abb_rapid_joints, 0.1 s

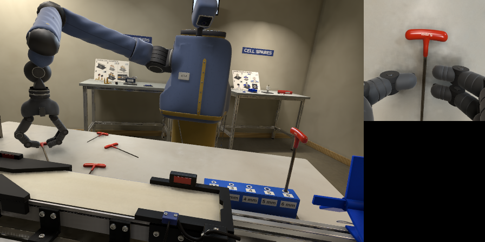R joints 118 51 -131 101 -69 13 -2, 756 -432 761, -1 0 -100, -75 66 0, 20, tips 0 -22 159, 15 20 160, -15 21 160. Torso joints 498. Base. Camera 1396 182 1087, -95 -17 -25, -20 98 8
MoveAbsJ [118.5,50.6,-130.9,101.4,-69.2,13.4,-1.8], vmax, fine, tool0;
g_MoveTo 20.4;
Set_thumb [0.0,-22.4,158.7];
Set_index [15.2,20.3,160.1];
Set_middle [-15.2,20.7,160.3];
Set_torso [498.5];
Set_base [0.0,0.0,0.0];

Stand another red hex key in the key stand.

MoveAbsJ [117.4,50.7,-130.9,101.3,-68.5,12.8,-2.1], vmax, fine, tool0;
g_MoveTo 20.2;
Set_thumb [0.0,-22.3,158.7];
Set_index [15.2,20.1,160.0];
Set_middle [-15.2,20.8,160.2];
Set_base [-0.2,0.3,0.0];
